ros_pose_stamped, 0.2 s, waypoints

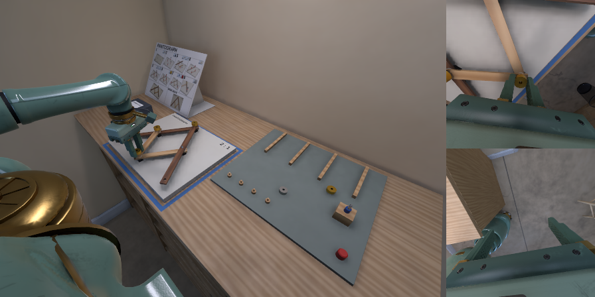R 381 -469 1098, 0 0 -100, 0 -100 0, 110. L 304 595 911, -1 0 -100, -91 -41 1, 24. Base. Camera 159 59 1309, 56 53 -63, 69 -73 0
right_pose: {position: {x: 0.3805, y: -0.4689, z: 1.0982}, orientation: {x: 1.000, y: 0.000, z: 0.000, w: 0.000}}
right_gripper: {position: 0.1100}
left_pose: {position: {x: 0.3039, y: 0.5948, z: 0.9112}, orientation: {x: 0.838, y: -0.545, z: -0.003, w: 0.001}}
left_gripper: {position: 0.0235}
base: {forward: 0.0000, left: 0.0000, turn_left: 0.000}

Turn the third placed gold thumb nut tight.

right_pose: {position: {x: 0.3809, y: -0.4690, z: 1.0978}, orientation: {x: 1.000, y: 0.000, z: 0.000, w: 0.000}}
left_pose: {position: {x: 0.3042, y: 0.5950, z: 0.9120}, orientation: {x: 0.691, y: -0.723, z: 0.001, w: 0.001}}
left_gripper: {position: 0.0193}
